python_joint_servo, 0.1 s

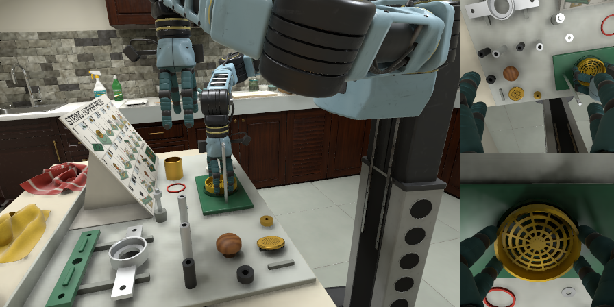R joints 80 18 -100 98 -102 78 163, 405 -4 51, 0 0 -100, -17 99 0, 77, tips 19 -46 131, 19 47 131, -19 46 131, -19 -45 131. L joints 87 40 -67 100 -89 111 -31, 468 164 279, 0 0 -100, 0 -100 0, 112, tips 19 66 131, 19 -66 131, -19 -66 131, -19 66 131. Torso joints 754. Base. Camera 398 680 377, -3 -94 -34, -100 5 -4
right.servo_j([1.395, 0.313, -1.753, 1.713, -1.777, 1.366, 2.841])
right.gripper.move(0.077)
right.move_thumb(0.019, -0.046, 0.131)
right.move_index(0.019, 0.047, 0.131)
right.move_middle(-0.019, 0.046, 0.131)
right.move_ring(-0.019, -0.045, 0.131)
left.servo_j([1.511, 0.699, -1.162, 1.743, -1.554, 1.943, -0.533])
left.gripper.move(0.112)
left.move_thumb(0.019, 0.066, 0.131)
left.move_index(0.019, -0.066, 0.131)
left.move_middle(-0.019, -0.066, 0.131)
left.move_ring(-0.019, 0.066, 0.131)
torso.move(0.754)
base.move(0.000, 0.000, 0.000)

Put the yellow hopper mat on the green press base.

right.servo_j([1.389, 0.311, -1.757, 1.709, -1.783, 1.361, 2.841])
right.gripper.move(0.062)
right.move_thumb(0.019, -0.035, 0.131)
right.move_index(0.021, 0.028, 0.131)
right.move_middle(-0.017, 0.028, 0.131)
right.move_ring(-0.017, -0.028, 0.130)
